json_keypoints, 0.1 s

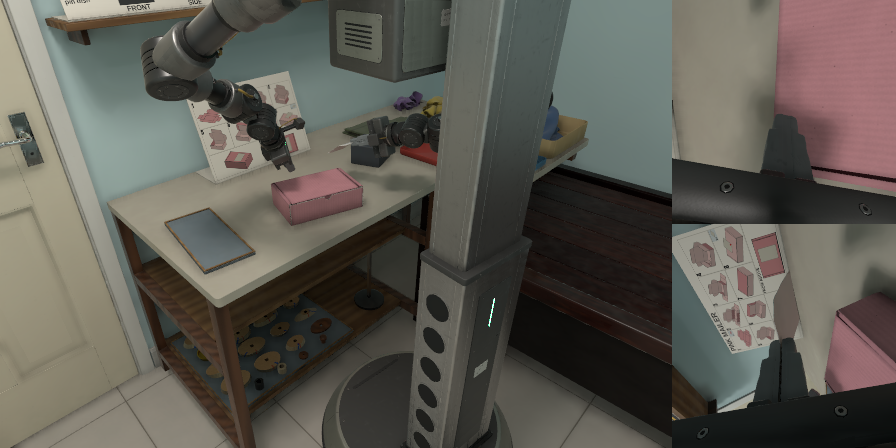R 457 -146 167, 90 29 -34, -35 -2 -94, 0. L 509 59 126, 25 -49 -83, -84 31 -44, 0. Base. Camera -575 685 676, 69 -50 -52, -60 -80 -3
{"right": {"points": [349.9, -180.8, 207.3, 460.9, -145.9, 176.3, 454.0, -146.3, 157.6]}, "left": {"points": [479.1, 118.3, 225.5, 500.8, 62.2, 121.2, 517.6, 55.9, 130.0]}, "base": [0.0, 0.0, 0.000]}

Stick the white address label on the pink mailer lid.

{"right": {"points": [332.8, -111.4, 204.1, 447.1, -88.3, 174.2, 440.3, -87.9, 155.3]}}
